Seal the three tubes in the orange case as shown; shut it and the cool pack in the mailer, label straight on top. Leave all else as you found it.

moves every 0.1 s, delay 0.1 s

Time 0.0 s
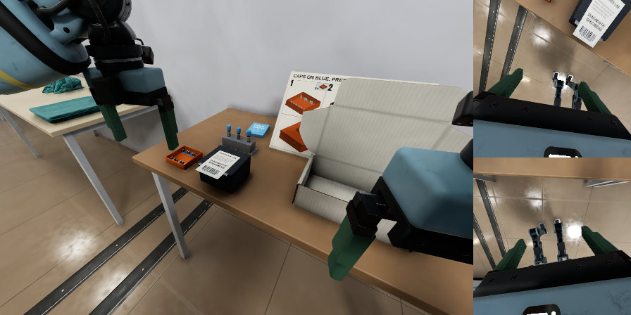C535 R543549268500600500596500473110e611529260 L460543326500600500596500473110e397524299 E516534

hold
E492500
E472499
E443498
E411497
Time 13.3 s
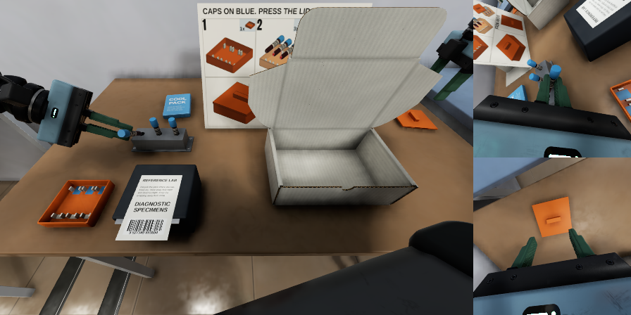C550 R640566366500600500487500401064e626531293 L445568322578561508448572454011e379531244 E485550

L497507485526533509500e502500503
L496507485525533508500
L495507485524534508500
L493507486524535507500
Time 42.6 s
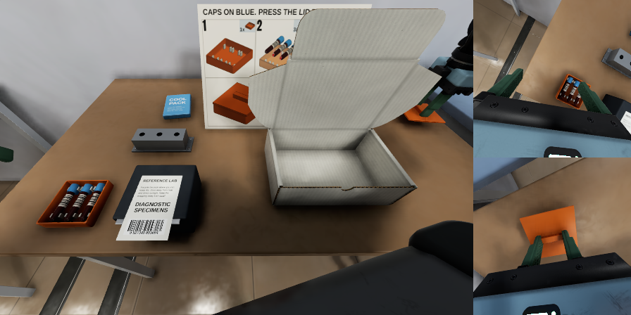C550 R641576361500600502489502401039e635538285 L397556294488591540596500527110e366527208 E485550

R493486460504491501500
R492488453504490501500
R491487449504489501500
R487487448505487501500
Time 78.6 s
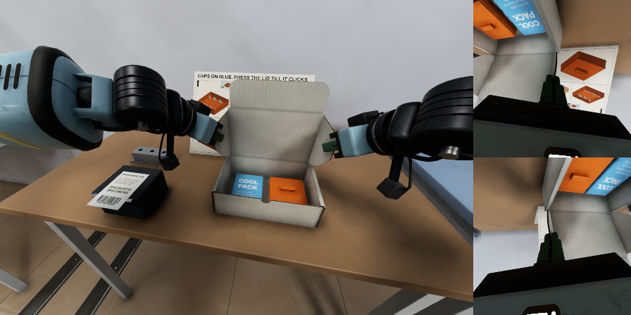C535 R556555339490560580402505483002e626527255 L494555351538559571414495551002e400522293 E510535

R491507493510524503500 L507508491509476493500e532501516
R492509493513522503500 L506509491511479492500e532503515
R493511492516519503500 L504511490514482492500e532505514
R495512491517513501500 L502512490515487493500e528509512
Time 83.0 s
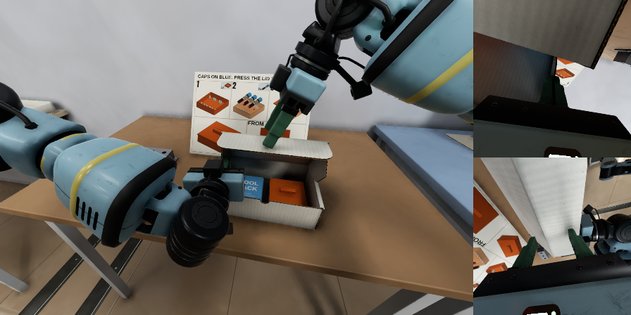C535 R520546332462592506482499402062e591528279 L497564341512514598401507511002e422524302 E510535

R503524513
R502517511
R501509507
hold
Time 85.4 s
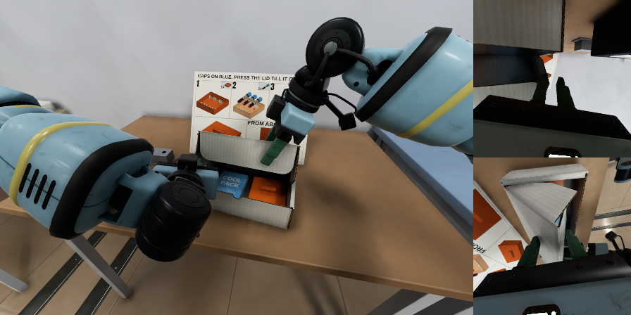C535 R520558333466591522482517403051e597534277 L475565340487540591407464502019e413510294 E510535

R500519492515500496500 L487509515478523527504e470488480
R499519493514500497500 L490504514482527524500
R500519494513500497500e514505493 L491500512486529521500
R500519493510500498500 L491496511490530519503
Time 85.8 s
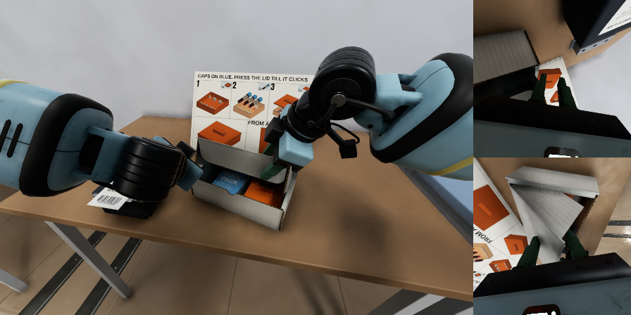C535 R520565330470585543484540410050e604536274 L470567346501561579436439547023e400506286 E510535

R500514493 L490492512495531516500
R499511492 L489489512498531514504e467512481
R499508491494500501500 L486485511503530513500e466519482
R499505489488500502500 L484481511508529512500e467522481
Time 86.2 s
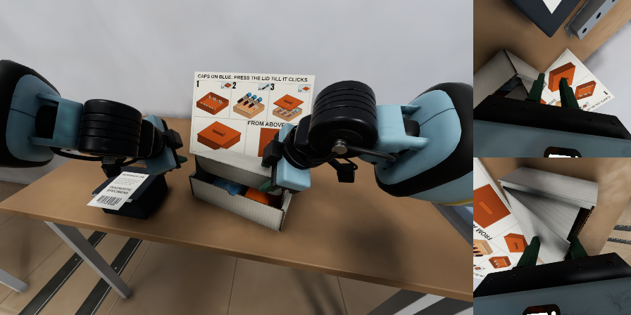C535 R520568327470583546484544411051e606538273 L466563350519566572474432569030e386510277 E510535

R498505489484500503500 L482479512511528511500e469525481
R498508491482500503500 L480477512515526510500e471531482
R499512493481500503500 L478476512517523510500e473535483
R499517495478500503500 L481481509515518508500e481527486
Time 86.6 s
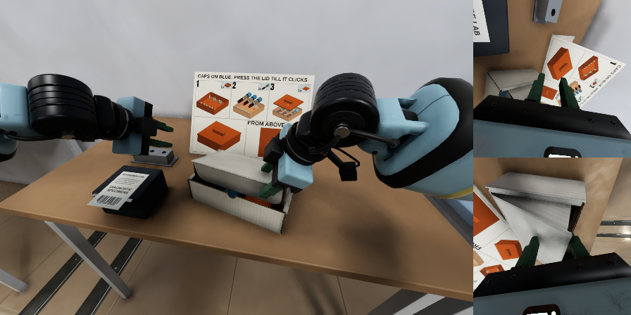C535 R519568324467589531482526405055e605539275 L458553355538557573513419557030e373524269 E510535

R499522496476499503500 L487487507511512506500e488518490
R499523497480499502500 L494493505506506503500
R499524497486499501500
R499521498 L500500502
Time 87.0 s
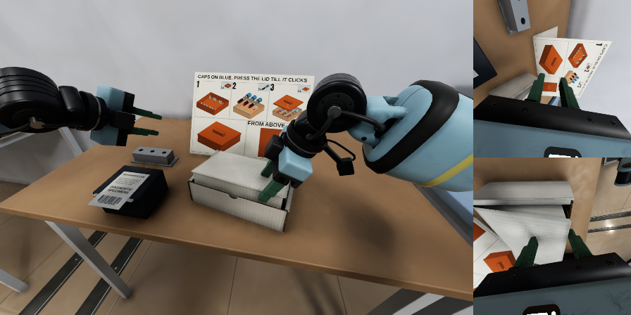C535 R519571324464592516481509402059e603541276 L453548357546550574526413543030e370529267 E510535

L500501502500500500500
hold
R499515499489499500500
hold
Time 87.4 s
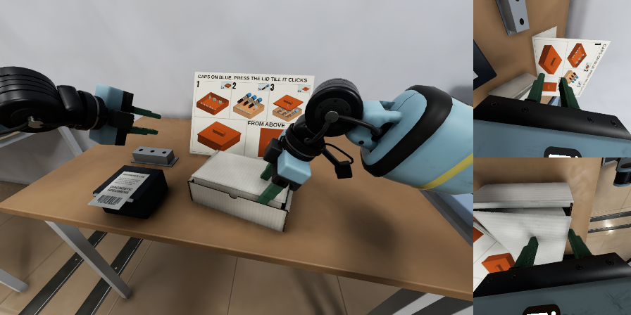C535 R519572323464592516481509402059e602541276 L453548357546550574526413542030e370529267 E510535

hold
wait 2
L501502504
L501503505
hold
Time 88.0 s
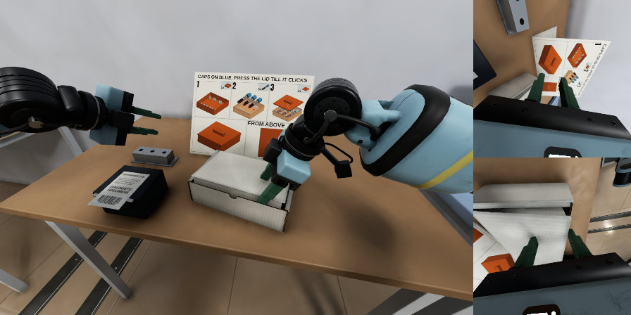C535 R519572323464592515481509402059e602541276 L453548358546550574526413542030e370528267 E510535

hold
hold
hold
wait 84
R499507498490499501514
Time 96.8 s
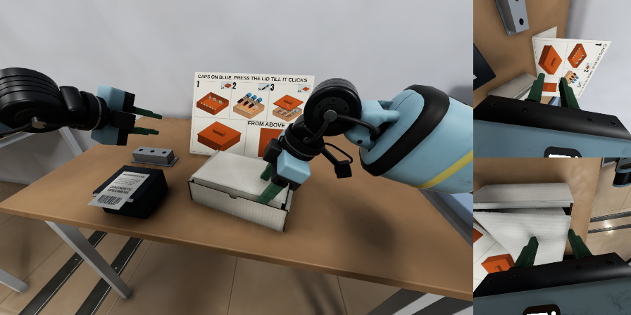C535 R519573323464592515481508402059e602541276 L453548358546550574526413542030e370528267 E510535

R499499498
R499487500492499501494
R497478500495500501482
R489482502498503501500
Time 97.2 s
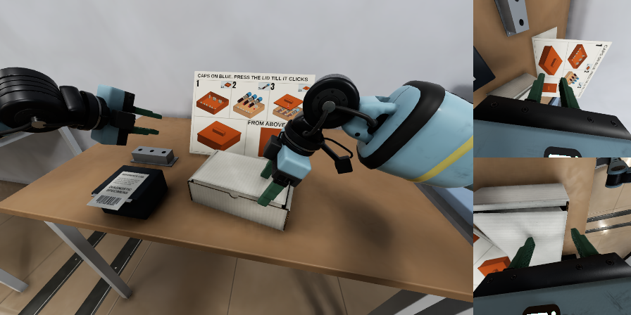C535 R518568323463593507482500402055e599539277 L453548358546550574526413542030e370528267 E510535

R480490505499507500493
R472497507499510500500
R469500508500511500496
R474505506500509500500
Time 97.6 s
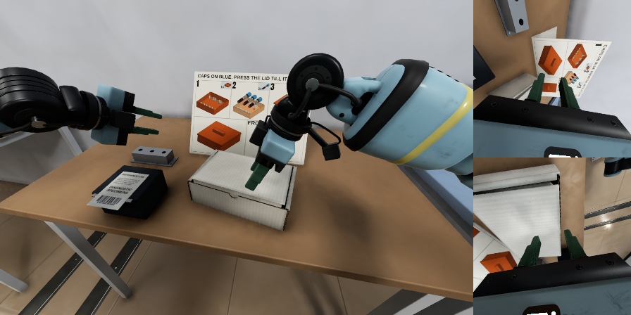C535 R507565325465593511469499405044e590536281 L453548358546550574526413542030e370528267 E510535

R482511505501506500500
R491515503
R497517501500501500500
R500515499
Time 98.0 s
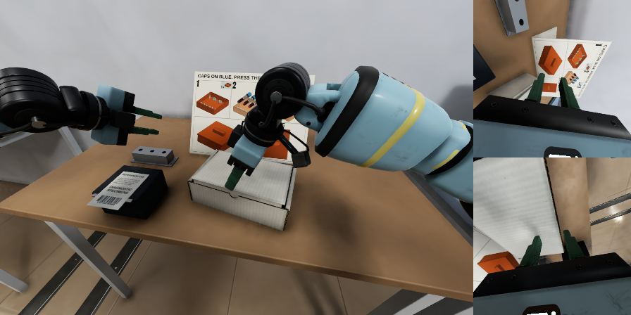C535 R502571327466593513463500407044e586538282 L453548358546550574526413542030e370528267 E510535

R500511499
R500510500
R500510500
hold
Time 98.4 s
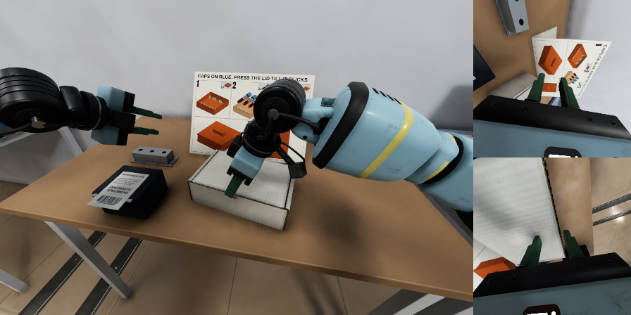C535 R502575327465593514463500407044e587540282 L453548358546550574526413542030e370528267 E510535

hold
hold
R501491500
R502479499
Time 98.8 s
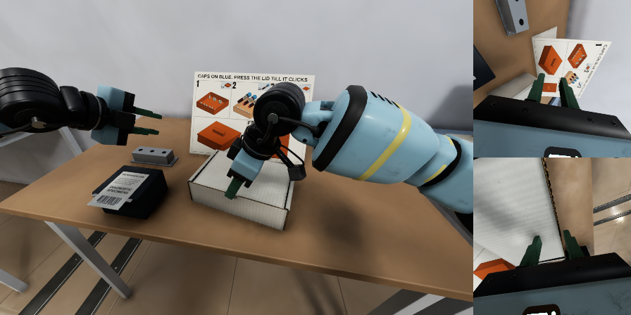C535 R502572326466593514463500407044e587539282 L453548358546550574526413543030e370528266 E510535

R510471493
R521471486e520482491
R534473479e534485485
R543475473
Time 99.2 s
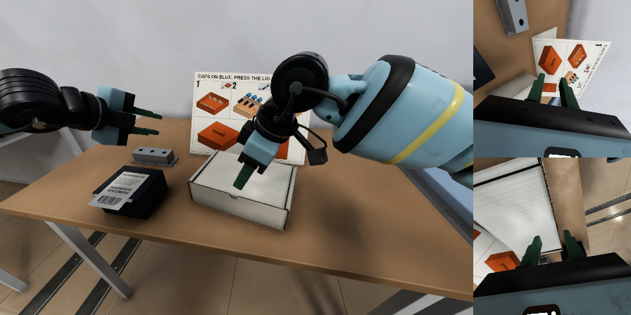C535 R511562321465593514463500407044e595533278 L453549358546550574526413542030e370528267 E510535

R547477471
R547475471
R547476471
R547477471
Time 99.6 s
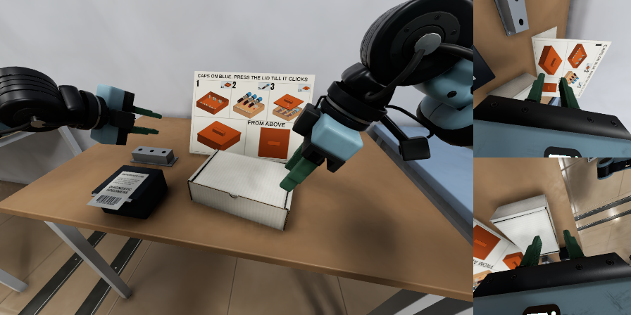C535 R535549306465593514463500407044e614530267 L453548358546550574526413542030e370528267 E510535

R545478473
R541480475
R530485481
R518491489e512496485
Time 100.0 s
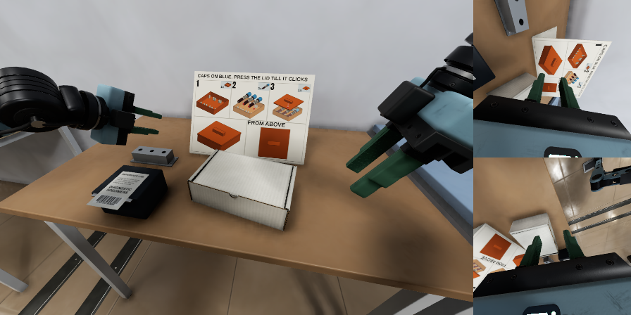C535 R550542297465593514463500407044e626529255 L453548358546550574526413542030e370528267 E510535

R508496495
hold
hold
hold
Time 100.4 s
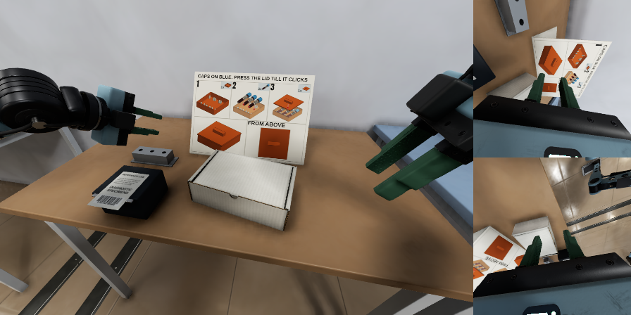C535 R551541296465593513463500407044e627528253 L453549358546550574526413542030e370528267 E510535

hold
hold
B499498504
B496493514
R501500500 B492486529
